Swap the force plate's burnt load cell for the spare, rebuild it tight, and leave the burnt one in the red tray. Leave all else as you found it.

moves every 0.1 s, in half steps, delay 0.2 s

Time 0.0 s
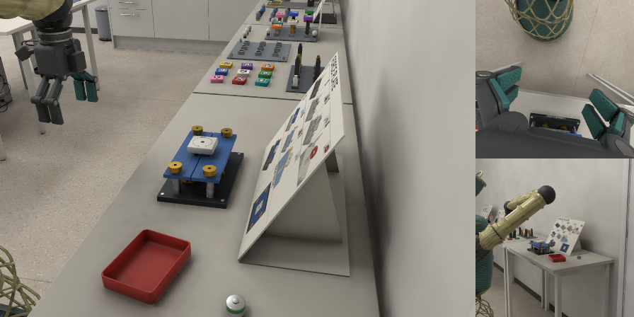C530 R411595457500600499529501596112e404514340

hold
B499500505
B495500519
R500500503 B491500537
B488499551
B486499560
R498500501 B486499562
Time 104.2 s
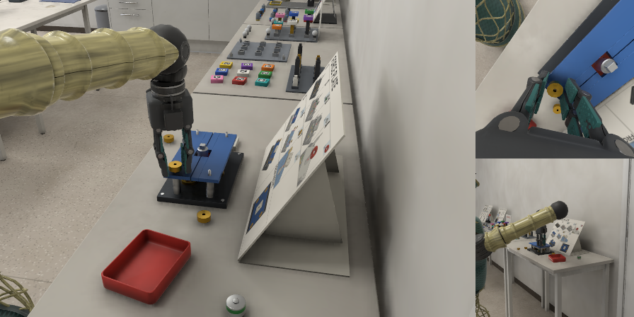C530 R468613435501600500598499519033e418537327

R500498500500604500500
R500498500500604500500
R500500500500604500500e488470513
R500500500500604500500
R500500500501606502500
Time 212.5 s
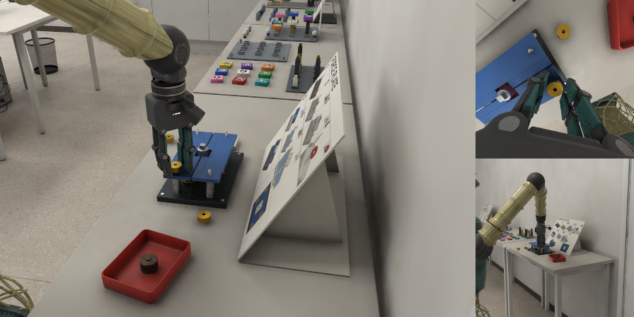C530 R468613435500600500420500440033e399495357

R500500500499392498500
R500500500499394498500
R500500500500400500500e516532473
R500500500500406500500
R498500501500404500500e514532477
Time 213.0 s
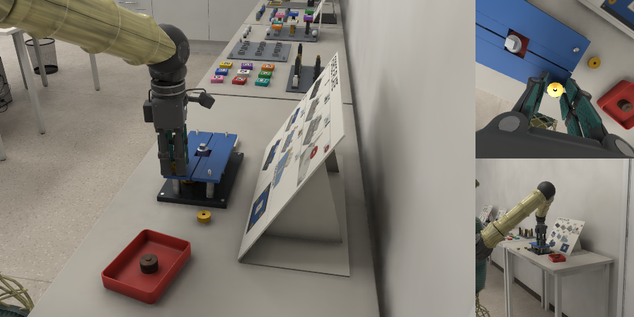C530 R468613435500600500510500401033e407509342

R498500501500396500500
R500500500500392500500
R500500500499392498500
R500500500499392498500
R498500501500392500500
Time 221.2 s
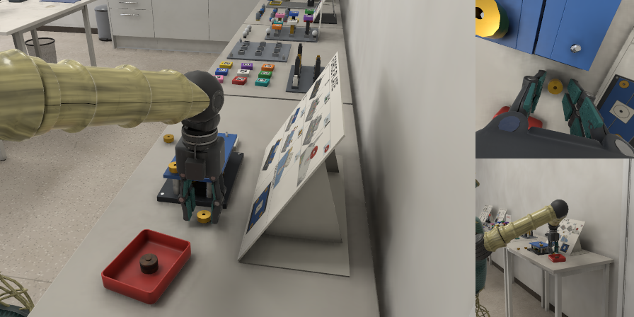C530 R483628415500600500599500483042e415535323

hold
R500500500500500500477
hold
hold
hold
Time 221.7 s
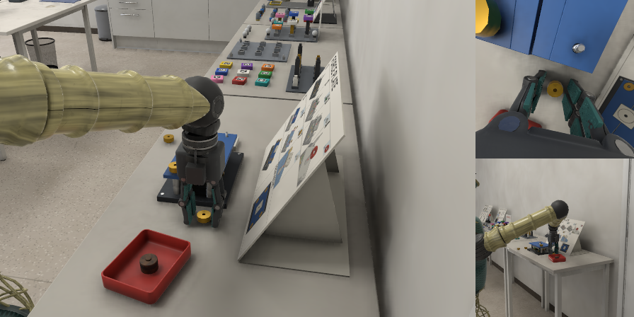C530 R483630415500600500599500483039e415536323

hold
R498498501500500500494
hold
hold
R500500500
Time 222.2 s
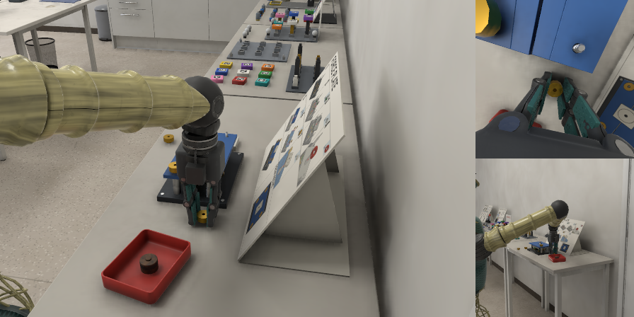C530 R483630415500600500599500483023e415536323

R500498500
R500482500
R500464500500492500500
R498454501500458500500
R500450500500420500500
R500450500500404500500
R501450502499400498500
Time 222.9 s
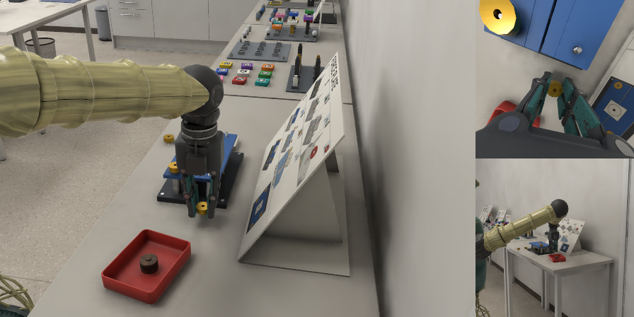C530 R483624415500600500600500497023e414534322

R501450504499398498500
R501450510498396501500
R501460523498396501500
R506470537499396498500
R506482547499394498500
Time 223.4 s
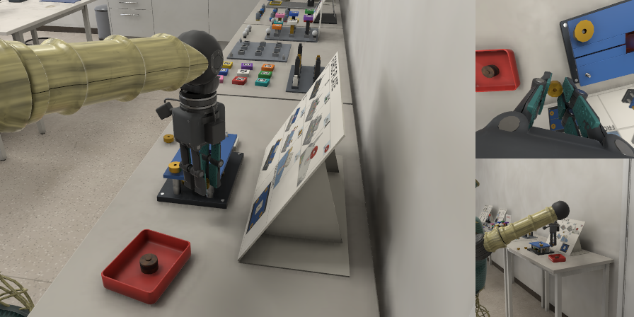C530 R483610416500600500560500580023e414537319

R508494552499394498500
R508504549500398500500
R507510544500402500500
R503512531500434500500
R500514513500474500500
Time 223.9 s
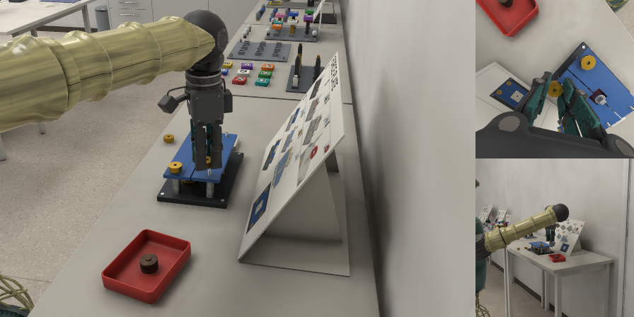C530 R485606428500600500466500594023e420542327

R500510503
R499508498
hold
hold
hold
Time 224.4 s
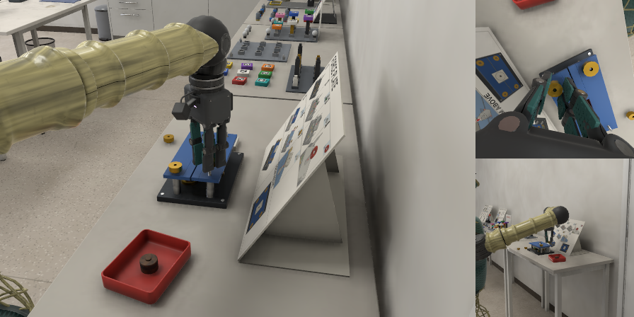C530 R485609432500600500440500580023e423545330

R501502502
R501506502
R498510501
R498512501
R500512500
R500510500502508499500
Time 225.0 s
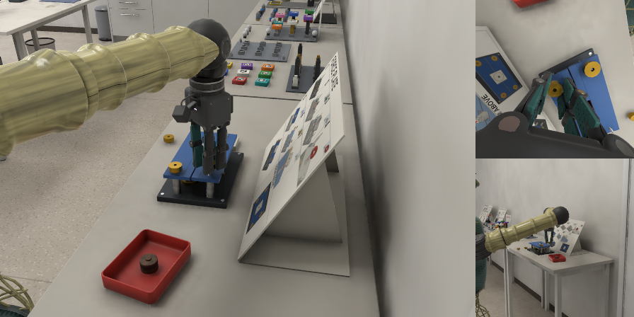C530 R485611432500600500440500580023e423546330

R500506500502544499500
R500502500500582500500
R498500501498600501500
R498500501500604500500
R498500501500606500500
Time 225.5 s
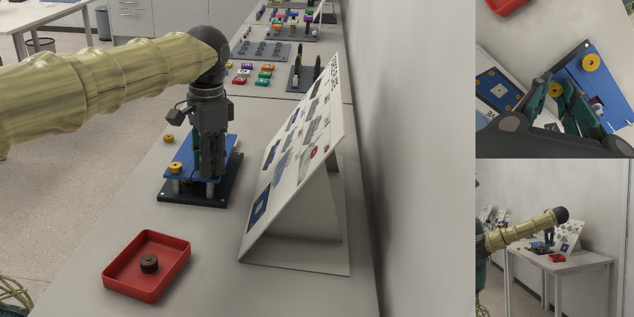C530 R485613432500600500468500595023e423545330

R500500500501606502500
R500500500501604502500
R500500500501604502500
R498500501501604502500
R498500501500604500500
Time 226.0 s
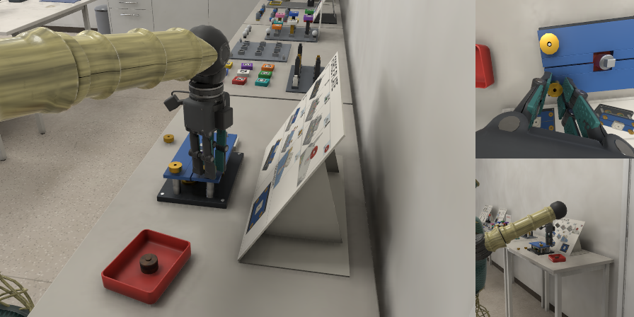C530 R485613432500600500562500578023e421537332

R498500501500604500500
R498500501501604502500
R498500501501606502500
R498500501501608502500
R498500501501610502500
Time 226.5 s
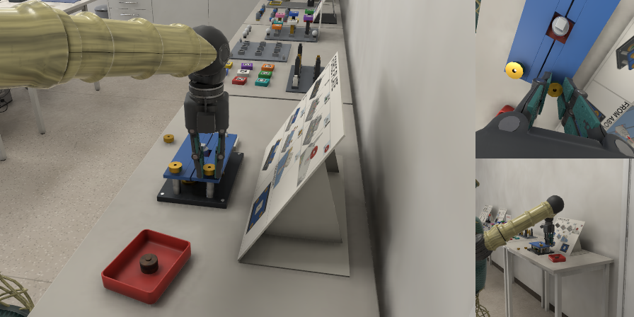C530 R485613432500600500600500491023e418528336

R498500501501610502500
R498500501500610503500
R498500501500610503500
R498500501500610500500e480452541
R498500501500608500500
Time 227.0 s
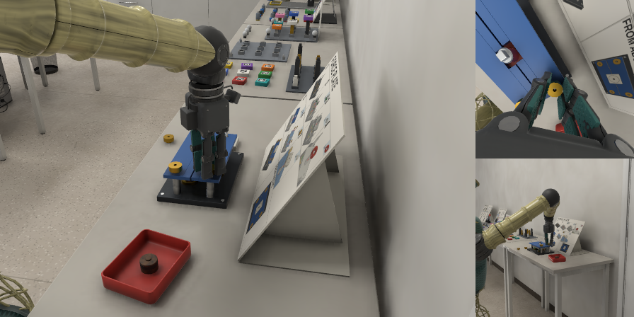C530 R485613432500600500542500409023e414518343

R498500501500608500500
R498500501500610500500
R498500501501610502500e476454558
R498500501501610502500
R498500501500610500500
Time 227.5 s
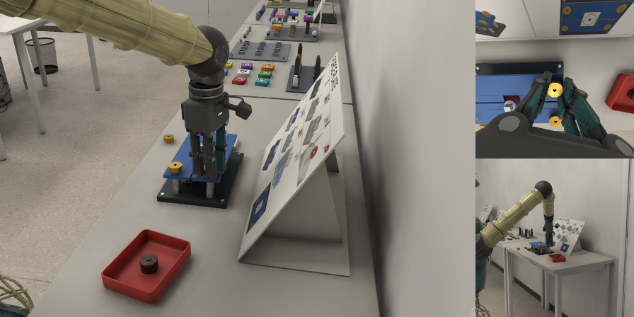C530 R485613432500600500443500418023e408505354

R498500501498610501500
R498500501498588501500
R498500501498544501500
hold
hold
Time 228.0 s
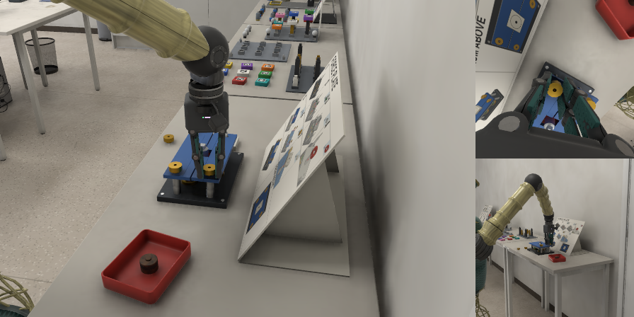C530 R485613432500600501400500502023e401495370

R498500501500494500510
R498500501500484500500e512514474
R500500500500452500500e524532445
R502500499500422500500
R502500499499404498500
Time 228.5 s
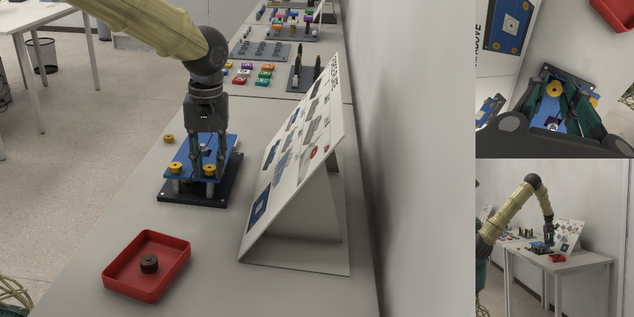C530 R485613432500600500400500502033e402495369

R500500503499394498500
R498500501500392500500
R502500499500392500500
R500500500500392500500
R498500501500392500500
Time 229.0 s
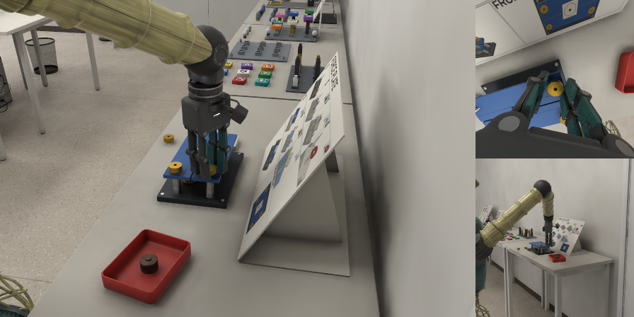C530 R485613432500600500436500423033e409507353

R500500500500396500500
R500500500499404498500e513526481
R498500501499406498500e509518489
R500498503500400500500
R500502500500394500500
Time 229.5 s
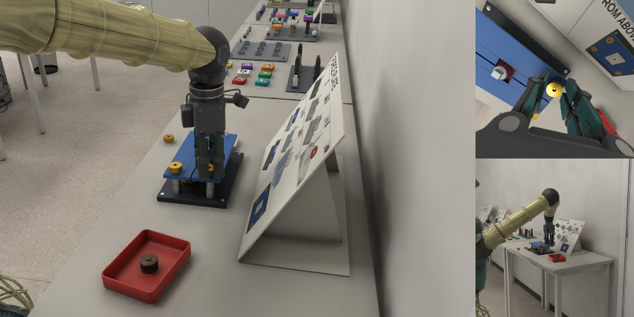C530 R486613431500600500529500404033e414518342

R502502499500392500500
R498500501500392500500
R498498501499394498500
R500500500499396498500
R500502500498398501500
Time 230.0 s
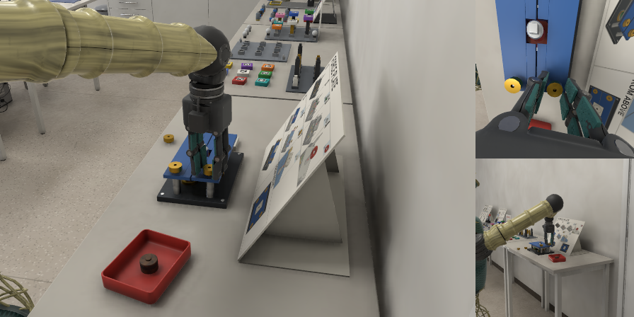C530 R485613432500600500596500473033e418528336

R501500502500398500500
R500500500500396500500
R500500500499396498500
R498500501499396498500
R498500501500396500500
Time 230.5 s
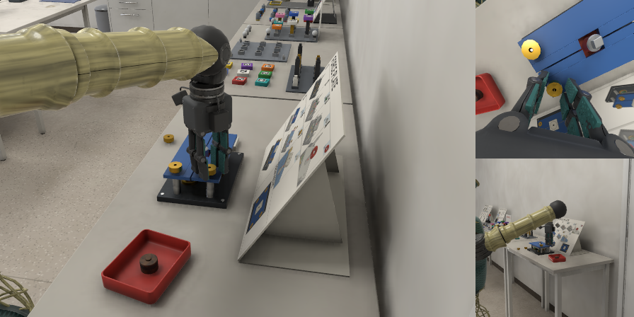C530 R486613432500600500576500565033e421537332

R500500500500396500500
R500500500499400498486
R498500501499438498500
R500500503500486500500
R500500500500538500500
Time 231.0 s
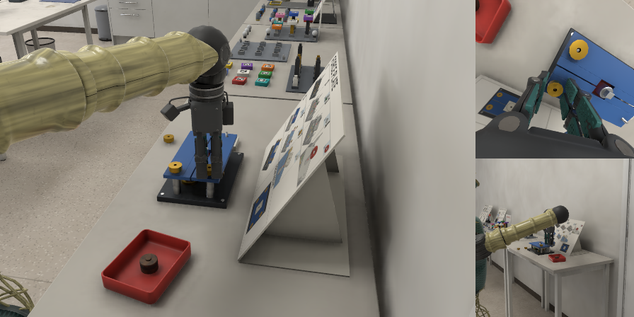C530 R486613432500600500488500599028e423545330

R500500500500580500500
R500500500500600500493
R500500500501604502500
R500500500501604502504
R500500500501604502500
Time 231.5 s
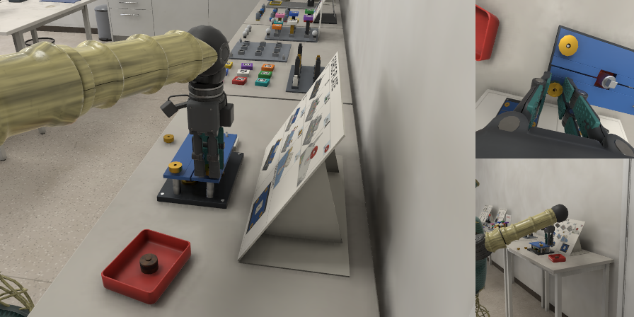C530 R485613432500600500529500596024e422542331

R498500501500604500500
R498500501500604500500
R498500501500604500500
R498500501501604502500
R500500500501604502500e487460519
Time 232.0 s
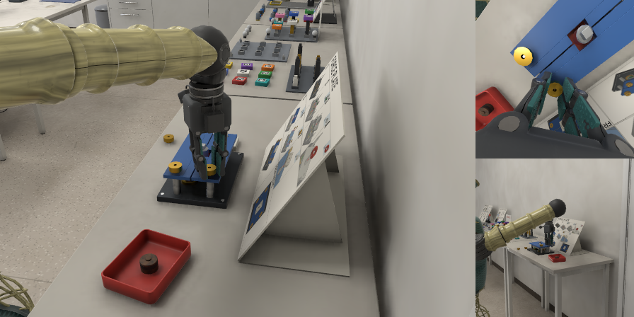C530 R485613432500600500596500528024e420534334

R498500501501606502500
R498500501500608500500
R498500501498608501500
R498500501500608503500
R500500503501608502500
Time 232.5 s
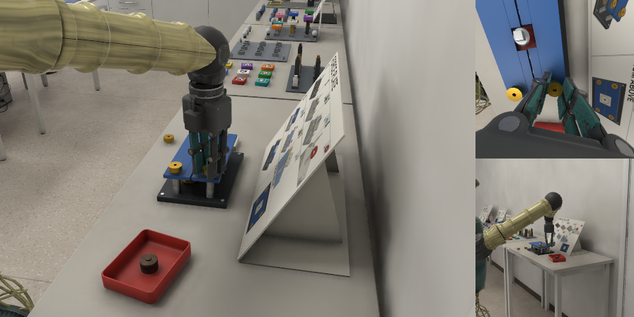C530 R485613432500600501575500434024e416523339

R498500501500610500500
R498500501500610500500
R498500501500608500500e477452547
R498500501500608500500
R498500501500610500500
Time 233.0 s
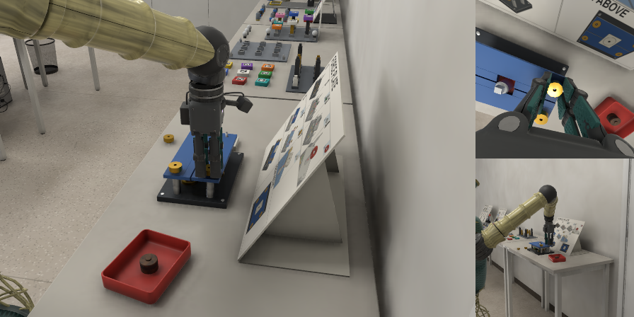C530 R485613432500600501482501402024e411512347

R498500501500608500500
R498500501500608500500
R498500501498608501500e474458568
R500500500498590501510
hold
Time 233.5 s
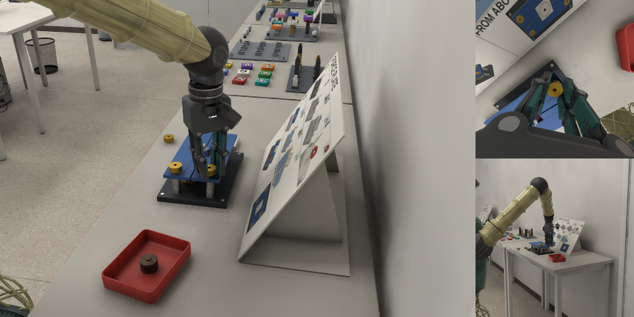C530 R485613432501600501406501465024e405500361

R500498500500490500500e512516471
R500500500500440500500e526538438
R502500499500410500500
R501500502500398500500
R500498503500392500500
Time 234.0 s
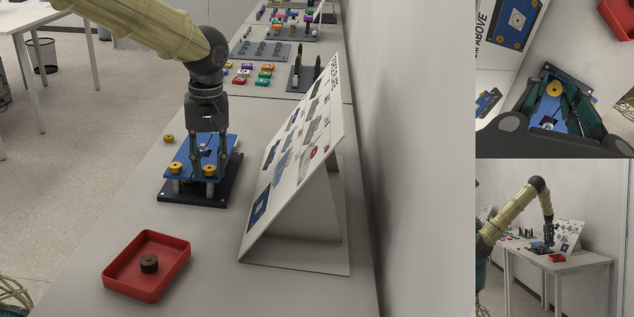C530 R485613432500600500401500484034e405500362

R499500498500392500500
R499500498500392500500
R498500501499390498500
R501500502499394498500
R501500502500400500500e513528478
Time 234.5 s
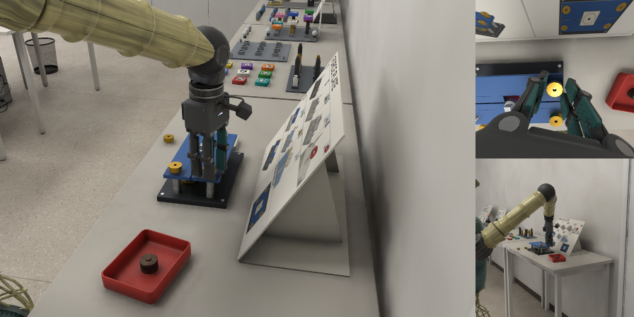C530 R485613432500600500461500408034e411512347

R500500500500406500500
R498498501500404500500e510528481
R499502498500398500500
R500502500500392500500
R498500501500392500500
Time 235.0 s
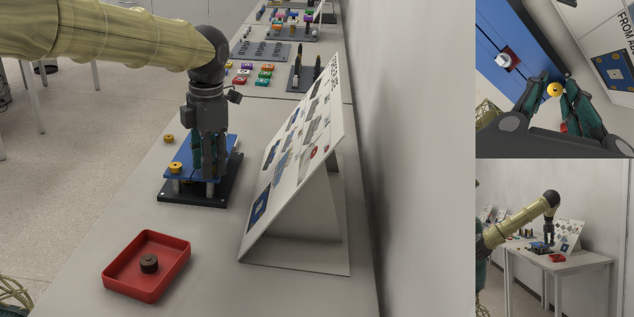C530 R485613432500600500553500415034e415521340

R500498503500394500500
R501500502499394498500
R500502500499396498500
R500500500500396500500
R500500500498396501500
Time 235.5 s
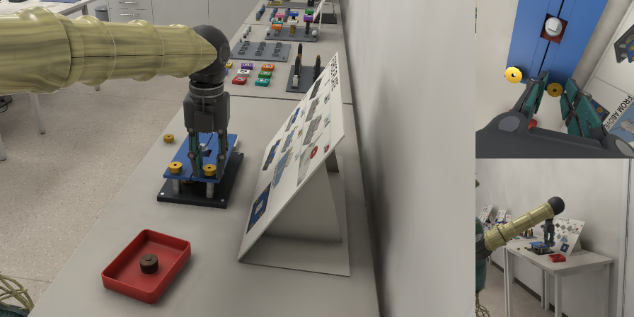C530 R486613432500600500600500500034e419532335

R500500500499398498500
R498500501499398498500
R498500501500396500500
R500500500498396501500
R500500500499396498500
